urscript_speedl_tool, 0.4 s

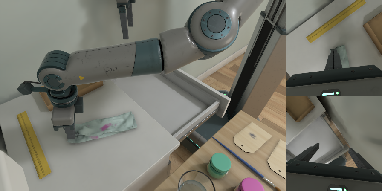R -86 358 831, 0 100 0, 11 0 99, 128. L -253 476 325, -21 98 2, -20 -6 98, 2. Camera 1268, -3 69 72, 100 4 0

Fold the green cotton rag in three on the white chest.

speedl(in_tool([0.000, 0.000, 0.000, 0.00, 0.00, 0.00]), a=5) # right
rq_move(0) # right
speedl(in_tool([0.032, -0.014, 0.021, -0.39, 0.19, 0.02]), a=5) # left
rq_move(255) # left
